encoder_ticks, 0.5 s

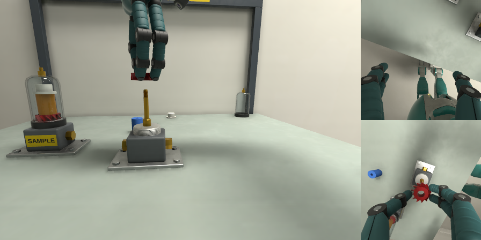R joints 116 57 -65 101 -77 101 69, 481 -103 155, 1 0 -100, -100 -5 -1, 33, tips 0 -26 145, 12 24 146, -12 24 146. L joints 126 71 -74 129 -66 89 -4, 361 132 151, 0 0 -100, 0 -100 0, 126, tips 0 75 145, 12 -74 147, -12 -74 147. Torso joints 404. Base. Head -24 12. Camera 184 -38 135, 89 -40 -21, -41 -91 0
3368,2692,1307,3198,1172,3195,2839,33,0,-26,145,12,24,146,-12,24,146,3483,2855,1203,3511,1300,3065,2004,126,0,75,145,12,-74,147,-12,-74,147,404,0,0,2048,1776,2185

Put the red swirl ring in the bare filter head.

3356,2695,1306,3212,1166,3185,2844,18,0,-15,142,12,14,144,-12,14,144,3483,2855,1203,3511,1300,3065,2004,126,0,75,145,12,-74,147,-12,-74,147,404,0,0,2048,1776,2185
